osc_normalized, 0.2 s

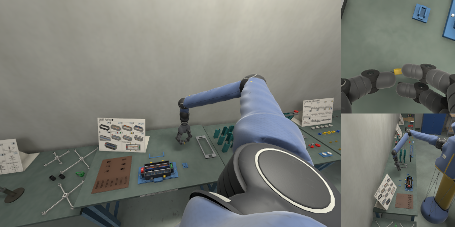R 540 -577 80, -23 17 -96, 31 95 10, 3, tips 0 -15 159, 15 14 161, -15 8 158. Base. Camera 122 -68 878, 61 -52 -60, -65 -76 0

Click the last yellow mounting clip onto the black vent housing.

[-0.046, 0.291, 0.030, 0.011, -0.005, 0.517, 1.00, 0.000, 0.000, 0.000, 0.000, 0.000, 0.000, 0.000, 0.000, 0.000, 0.000, 0.000, 0.000]
